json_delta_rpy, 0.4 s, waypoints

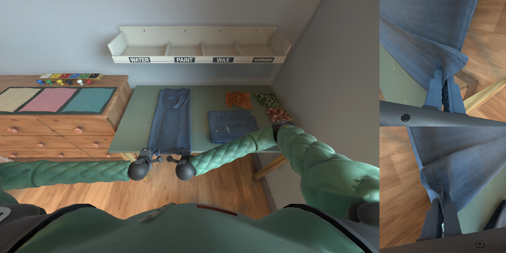R 483 23 774, 75 0 -67, 67 0 75, 5. L 483 233 773, 74 0 -67, -67 0 -74, 5. Base. Head 0 52. Camera 135 3 1481, 61 0 -79, 0 -100 0

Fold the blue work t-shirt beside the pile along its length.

{"right": {"position": {"x": -0.1, "y": -0.2, "z": 0.7}, "grip": 0.00}, "left": {"position": {"x": -0.4, "y": -0.3, "z": 0.2}, "rotation": {"roll": 0.0, "pitch": 0.1, "yaw": 0.0}}}
